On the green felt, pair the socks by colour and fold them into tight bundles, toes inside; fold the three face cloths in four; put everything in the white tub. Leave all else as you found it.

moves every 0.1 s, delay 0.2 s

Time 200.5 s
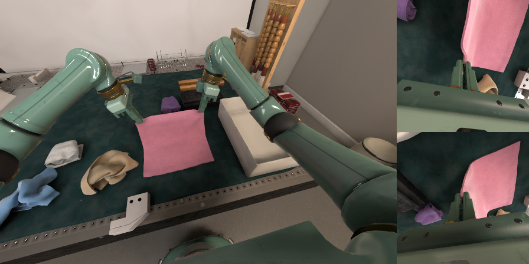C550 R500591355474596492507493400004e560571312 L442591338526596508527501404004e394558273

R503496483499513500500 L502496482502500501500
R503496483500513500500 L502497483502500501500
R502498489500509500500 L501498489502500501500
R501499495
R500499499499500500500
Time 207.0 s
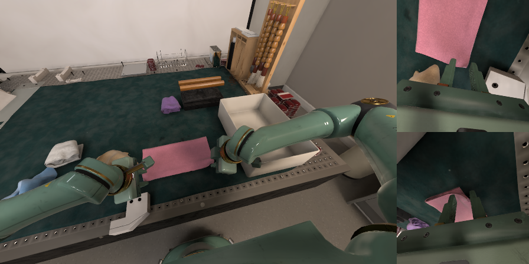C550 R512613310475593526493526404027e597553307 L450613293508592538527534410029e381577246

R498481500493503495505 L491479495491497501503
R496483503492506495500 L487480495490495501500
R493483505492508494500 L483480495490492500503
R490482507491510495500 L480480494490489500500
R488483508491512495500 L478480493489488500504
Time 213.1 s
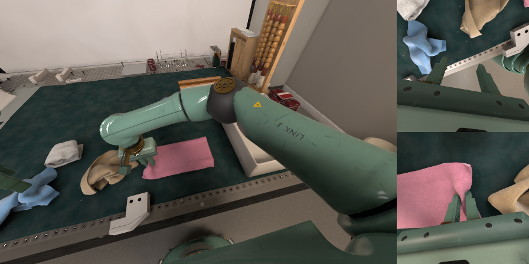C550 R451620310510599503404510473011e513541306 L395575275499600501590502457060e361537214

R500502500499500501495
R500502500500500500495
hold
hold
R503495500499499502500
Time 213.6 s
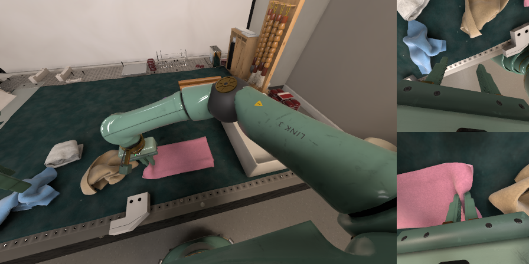C550 R452620310510600503404510474009e514541306 L395575275499600501590501457060e362537214

R505488501
R506484502499500502500
R505482501499500502500
R505481500499500503500
R505483500
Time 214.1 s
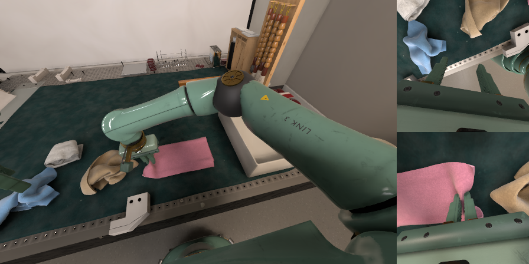C550 R453615310507600502404507473007e518537309 L395575275499600501590501457060e362537213

R503489500
hold
hold
R500500500500500501500
hold
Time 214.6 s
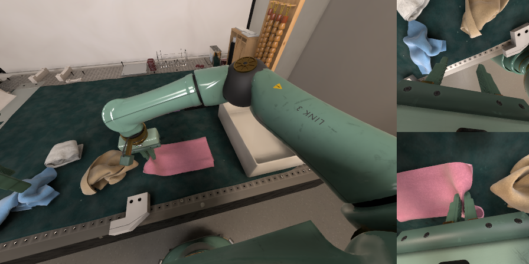C550 R455609310505600501404505473007e521534310 L395575275499600501590501457060e362537213

hold
R500499499
R501498499
R505491501500500502500e507491503
R510485503499500503500
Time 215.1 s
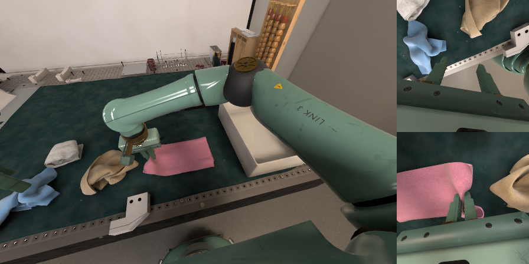C550 R455609310504600501404504473007e521534310 L395575275499600501590501457060e362537214

R513484504499500504500
R514486504498500504500
R515487504498500505500
R517488504498500505500
R519490504498500506500
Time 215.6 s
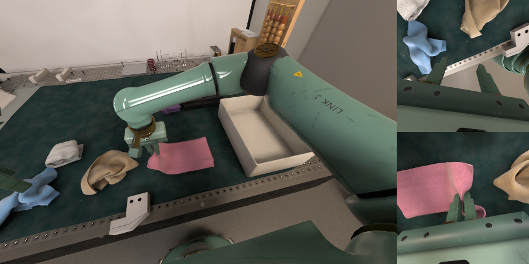C550 R461602312497600499404497473007e532529315 L395576275499600501590501457060e362537213

R520492505498500506500
R522494505498500506500
R523494505498500507500
R524495506498500507500
R524497506498500507500
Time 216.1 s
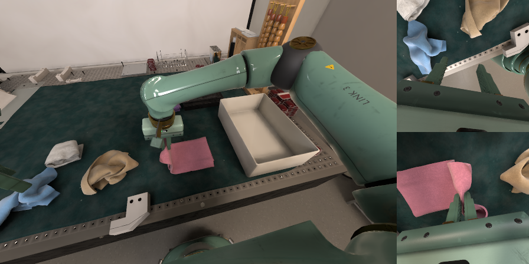C550 R472598315486599496405485473007e550529319 L395576275499600501590501457060e362537213

R524501506498500506500e535505500
R523504505498500506500
R523507505498500506500
R523509505498500506500
R522511506499500506500
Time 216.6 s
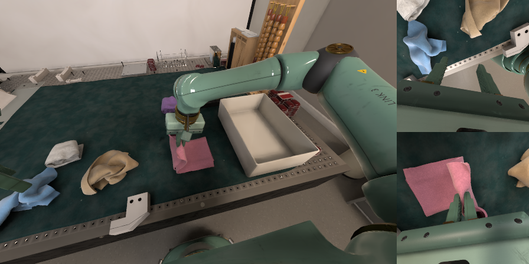C550 R484600318474596493407473474007e568533319 L395576275499600501590501457060e362537214

R520512505499500505500
R519513504498500505500
R518514504498500505500
R516517504499500504500
R515520504499500504500
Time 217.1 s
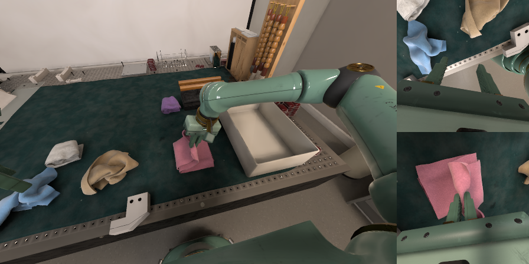C550 R494606321465593490410464475007e583541315 L395576275499600501590501457060e362537214

R513522504499500504500
R511521503499500504500
R507512501
hold
hold
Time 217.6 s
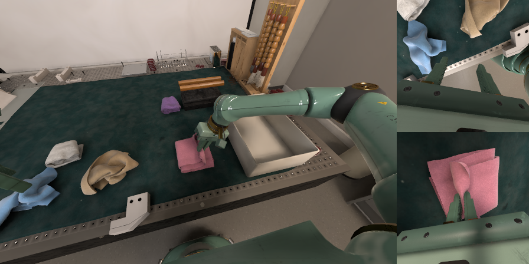C550 R500616323460591489412458475007e589548312 L395576275499600501590501457060e362537214

hold
hold
R500500500500500500512
R503499500
R505499500500500500515
R507498501501500499500
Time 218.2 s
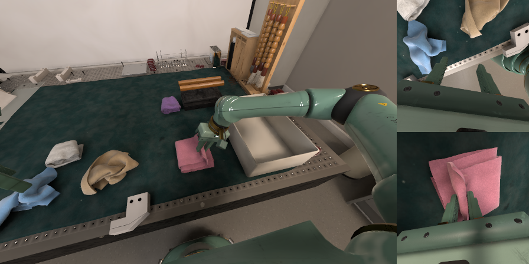C550 R501616323460591489412458475019e590549311 L395576275499600501590501457060e362537214

R507497501501500499507
R507496501500500499500
R506496501500500499503
R507493502501500497500
R508490502501500495500
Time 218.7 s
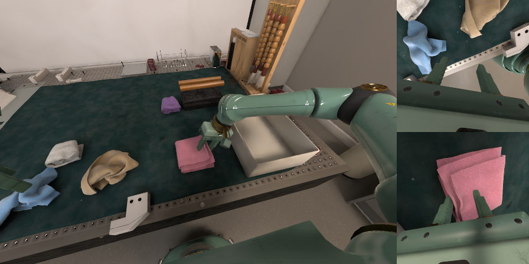C550 R504615324461592490412460475044e593548310 L395576275499600501590501457060e362537214

R508487502502500493500
R506485500502500492503
R503482499502501492500
R500480499501503492500e487477507
R497479498501505491500
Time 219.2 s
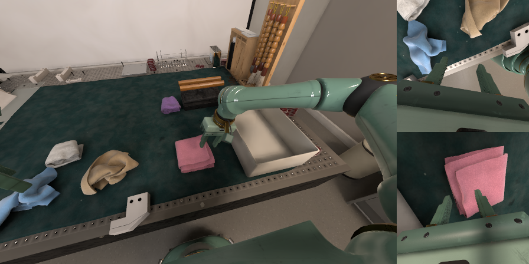C550 R507608324472596493408471474047e591541312 L395576275499600501590501457060e362537214

R494478497501506490500
R491476497501508490500
R490476497501509491506
R494484498500506494500
R498494499500502497496
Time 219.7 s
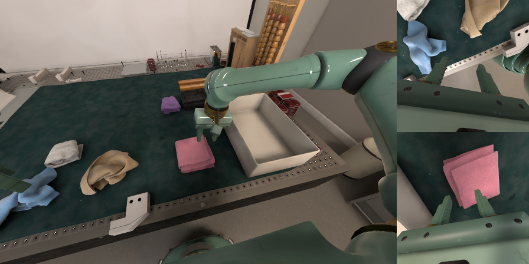C550 R504596323488599497402487486053e581527315 L395575275499600501590501457060e362537214

hold
hold
hold
hold
B500503500
B500511500
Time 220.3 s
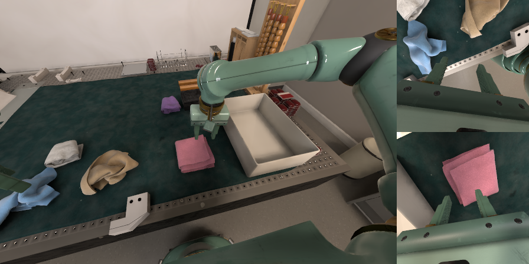C550 R504594323490599498401490488049e579525315 L395575275499600501590501457060e362537214

R499499499 B499522501
R497499499500500500500 B499533501
B499542501
B498548501
B498551501
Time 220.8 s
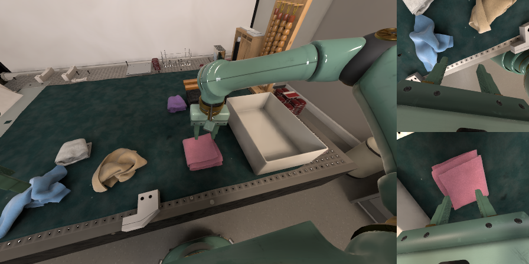C550 R503594323490599497401489488049e578525316 L395575275499600501590502457060e361537214

B498551501
R500499499 B499546502
B499539502
B499530501
B499519500
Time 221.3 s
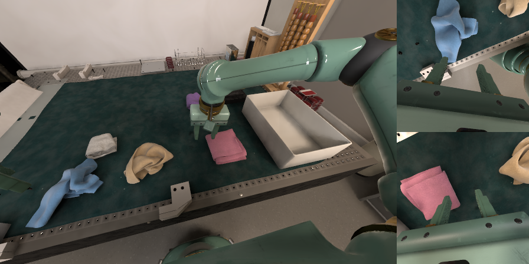C550 R504594323490599498401490488049e579525316 L395576275499600501590501457060e362537214

hold
hold
hold
hold
hold
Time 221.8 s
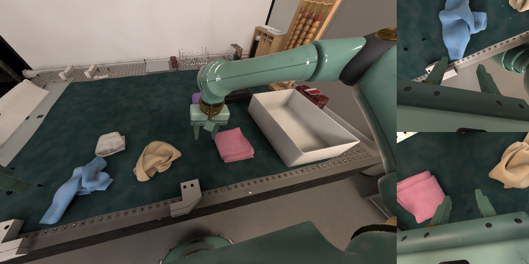C550 R503594323490599497401490488049e578525315 L395575275499600501590502457060e361537213

hold
hold
R497498496499506502500
R493497493498512503503
R492497492497514504500
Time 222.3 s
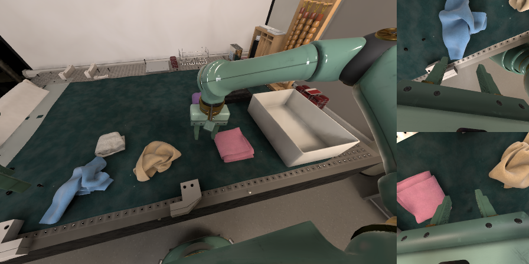C550 R503594322489599497401489491049e579525315 L395575275499600501590501457060e362537213

R491497491497514504495
R491497491497514504500
R491498491496514504493
R490499491496514504500
R490499491496513504500
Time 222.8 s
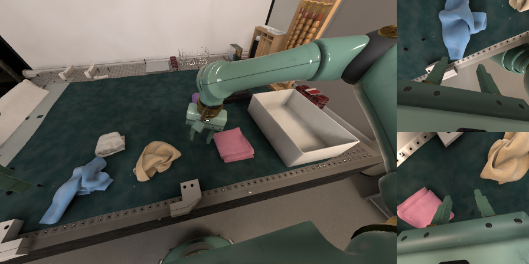C550 R499593318481598496403482517045e579524315 L395575275499600501590501457060e362537214

R489498490496513503500
R489498490495513504500
R488498491495513504500
R488499492495513504497
R487499491495513503500
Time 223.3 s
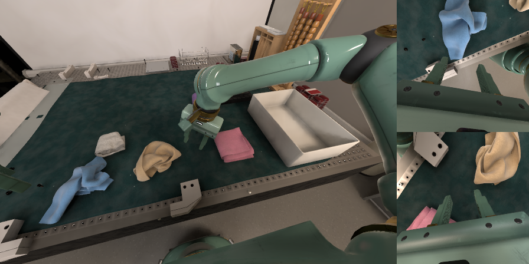C550 R493592313473596493412478541045e577524316 L395575275499600501590501457060e362537214

R487499490495512504497
R487499491495512504500
R487499491495512504500
R486499491494512503500e492496501
R485499491494512503500e491496501
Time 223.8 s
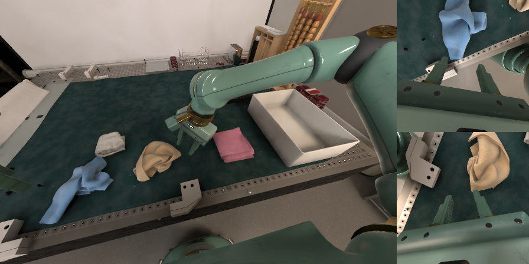C550 R486592308466594491425478562041e574525316 L395575275499600501590501457060e362537213

R484500491494512504500
R484502491494512504496
R484504491493511504500
R483506492493511503500
R482508491493511503500
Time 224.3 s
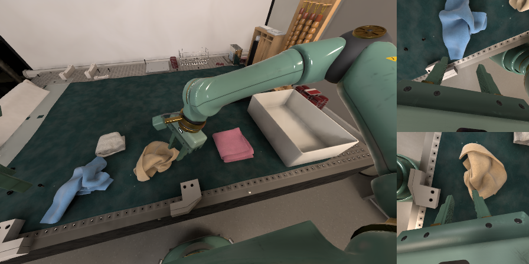C550 R477593304458590489441482579037e569525318 L395576275499600501590501457060e362537214

R481510491493510503500
R481512490492510504500
R481513490492510503503
R480514490492510503500
R479515490491510503493
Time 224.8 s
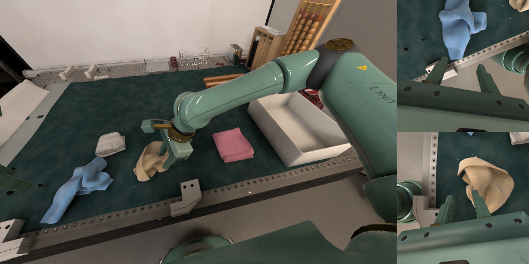C550 R467599299451586485458492590040e562531319 L395576275499600501590502457060e362537214

R479515490491510503500
R480514492492509503500
R488509495495505502500
R496503498
hold
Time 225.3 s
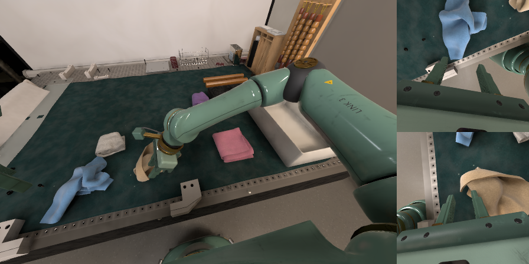C550 R457606295445582481473504596033e555539319 L395576275499600501590501457060e362537214

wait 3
R498504498
R495509497500500500503
R493511497500500500503
R493510497500500500503e490504500
R493509497500500500494
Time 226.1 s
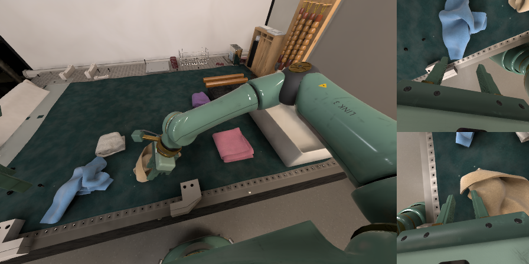C550 R456609294445581481472504596036e553542319 L395576275499600501590501457060e362537214

R493509497
R493509497
R493509496
R496506498
hold
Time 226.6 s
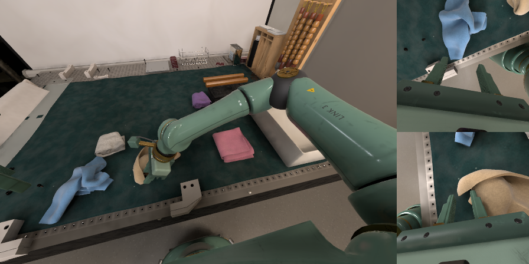C550 R452613293445581481472504596030e548544318 L395575275499600501590501457060e362537214

R500500500
hold
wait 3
R499500500
hold
hold
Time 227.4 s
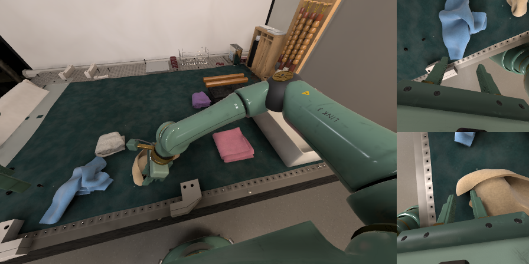C550 R451615292445581481472504596030e547545318 L395575275499600501590501457060e362537214

hold
hold
R500499499500500500484
hold
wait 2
R501500499500500500492
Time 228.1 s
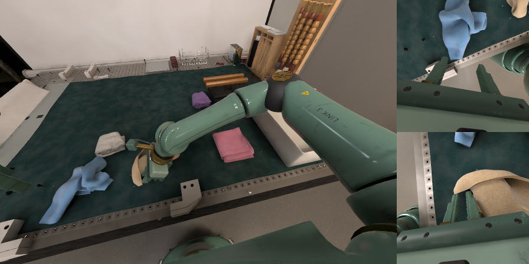C550 R451615292445581481472504596014e547545318 L395575275499600501590501457060e362537213

hold
R500500499
R500499499
R500499499500500500495
hold
hold
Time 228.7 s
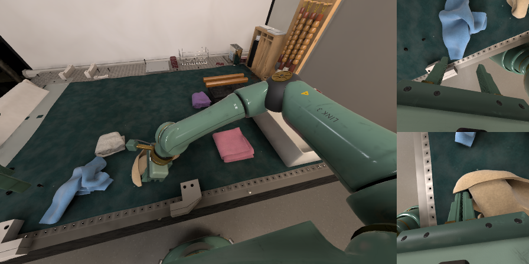C550 R451615292445581481472504596000e547545318 L395575275499600501590501457060e362537213

hold
R501498500
R501497500
R501497500
R501498499
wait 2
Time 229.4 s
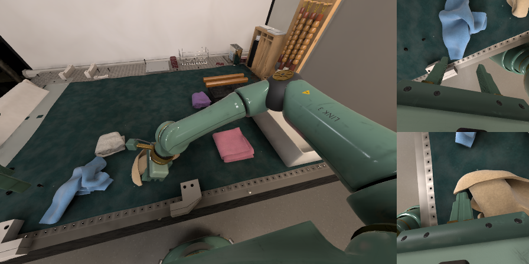C550 R451614292445581481472504596000e547544318 L395575275499600501590501457060e362537214

hold
R505492501500500500514
R510485503500500500524
R513480503
R513480502500500500512
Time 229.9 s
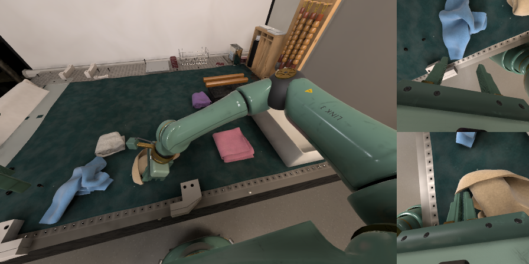C550 R453611293445581481473504596024e550542319 L395575275499600501590501457060e362537213

R512481503
R511483503
R507489501500500500500
hold
hold
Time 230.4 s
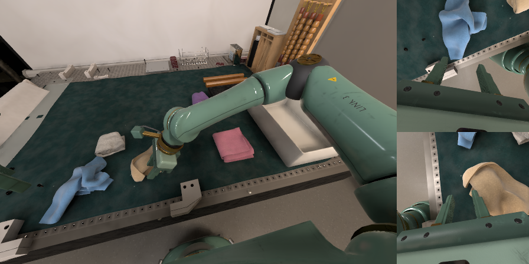C550 R459602294445581481473504596036e556536319 L395575275499600501590501457060e362537213

R500500500
hold
hold
R500500500495505500497
R499501501490510500493
